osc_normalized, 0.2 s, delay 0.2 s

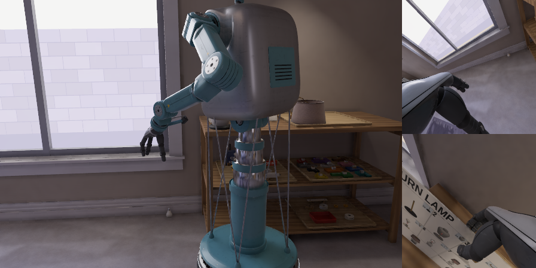R 493 -539 978, -38 33 -87, 66 -56 -50, 32, tips 15 23 124, 24 71 125, 6 70 125. L 179 374 748, 0 0 -100, -100 0 0, 96, tips 15 12 123, 21 -106 124, 4 -106 125. Base. Camera -798 1063 1097, 70 -68 -22, -70 -72 -2

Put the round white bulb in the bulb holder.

[0.000, 0.000, 0.000, 0.000, 0.000, 0.000, 0.57, 0.001, 0.021, 0.000, 0.000, -0.014, 0.000, 0.000, -0.018, 0.000, 0.000, 0.000, 0.000, 0.000, 0.000, 0.000, -1.00, 0.000, 0.000, 0.000, 0.000, 0.000, 0.000, 0.000, 0.000, 0.000, 0.000, 0.000, 0.000]
